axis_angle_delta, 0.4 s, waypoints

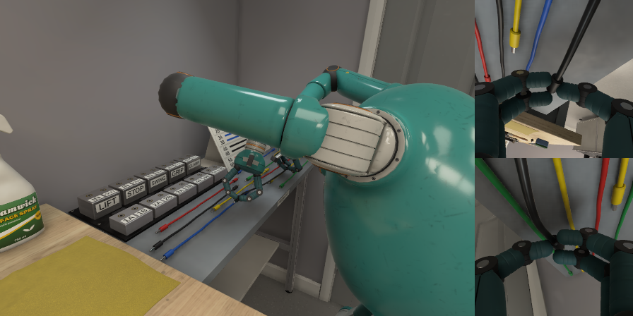R 418 -191 885, 21 -46 -86, 97 -3 26, 1, tips 0 -10 129, 12 11 131, -12 6 130. L 355 166 899, -6 50 -87, -81 -53 -25, 3, tips 0 11 129, 12 -10 131, -12 -9 130. Base. Camera -106 659 1262, 65 -69 -33, -72 -69 3

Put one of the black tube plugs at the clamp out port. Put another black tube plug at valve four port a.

right position: 0.0 0.0 0.0; gripper: 0.0; thumb: 0.0 1.1 -0.8; index: 0.0 -1.9 -1.6; middle: 0.0 0.5 0.4
left position: 0.0 -0.1 0.2; rotation: 0.66 0.58 0.48 0.3; gripper: 0.0; thumb: 0.0 -1.1 -0.7; index: 0.0 1.0 -0.6; middle: 0.0 0.7 -0.3
base: 0.0 0.0 0.0
